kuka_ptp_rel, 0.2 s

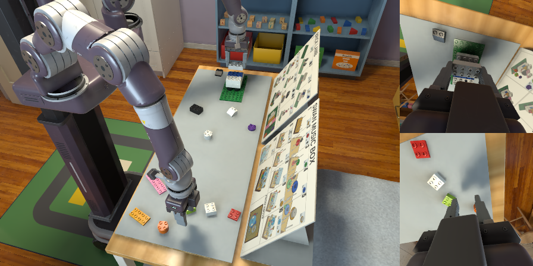R joints 21 51 37 77 0 14 -16, 422 -325 83, 0 0 -100, -9 -100 0, 40. L joints 33 54 30 72 -1 25 59, 421 427 108, -1 0 -100, 100 3 -1, 63. Torso joints 821. Base. Camera 639 -757 873, -24 67 -70, 96 27 -6

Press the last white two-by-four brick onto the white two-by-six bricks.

L: PTP_REL {A1 0.06, A2 1.63, A3 -0.12, A4 -1.24, A5 -0.01, A6 -0.28, A7 -0.05}
L: GRIP(52.9)
